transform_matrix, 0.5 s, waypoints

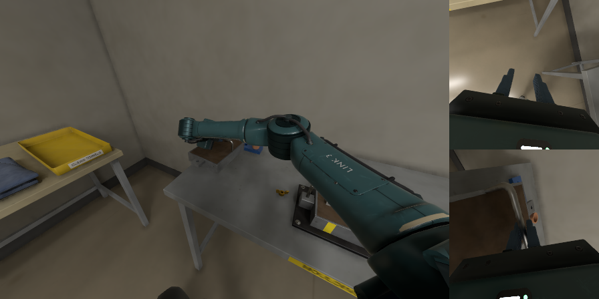R 687 -175 154, 54 -65 -53, 34 -41 85, 12. L 404 423 243, 42 12 -90, 29 -96 1, 41. Base. Camera 117 -26 477, 80 -24 -55, -28 -96 0
right matrix: 0.769 0.344 0.539 0.687 0.640 -0.408 -0.652 -0.175 -0.004 0.846 -0.533 0.154; gripper: 0.012
left matrix: 0.859 0.291 0.421 0.404 0.264 -0.957 0.123 0.423 0.438 0.006 -0.899 0.243; gripper: 0.041
base: 0.000 0.000 0.000

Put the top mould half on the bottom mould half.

right matrix: 0.769 0.337 0.544 0.683 0.639 -0.408 -0.652 -0.173 0.002 0.849 -0.529 0.166; gripper: 0.000
left matrix: 0.858 0.291 0.423 0.401 0.265 -0.957 0.122 0.424 0.440 0.007 -0.898 0.243; gripper: 0.040
